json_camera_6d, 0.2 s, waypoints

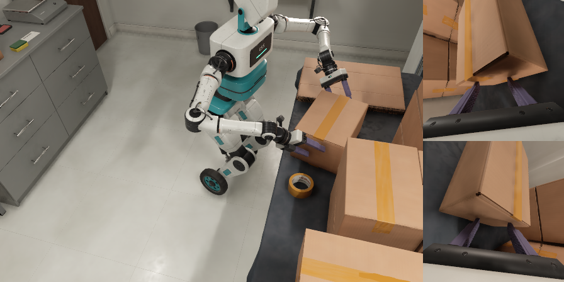R 444 45 1515, 83 34 45, 54 -25 -81, 80. L 643 -175 1716, 28 95 -10, -54 25 80, 80. Base. Camera 1248, -6 -70 -71
{"right": {"position": [0.444, 0.045, 1.515], "rotation": [0.159, -0.908, 0.388, 0.537, -0.250, -0.805], "gripper": 0.080}, "left": {"position": [0.643, -0.175, 1.716], "rotation": [-0.793, 0.170, -0.585, -0.541, 0.248, 0.804], "gripper": 0.080}, "base": [0.000, 0.000, 0.000]}

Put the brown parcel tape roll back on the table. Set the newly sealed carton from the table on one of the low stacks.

{"right": {"position": [0.451, 0.022, 1.514], "rotation": [0.126, -0.919, 0.373, 0.540, -0.251, -0.803], "gripper": 0.080}, "left": {"position": [0.630, -0.180, 1.696], "rotation": [-0.805, 0.129, -0.580, -0.539, 0.250, 0.804], "gripper": 0.080}, "base": [0.000, 0.000, 0.000]}
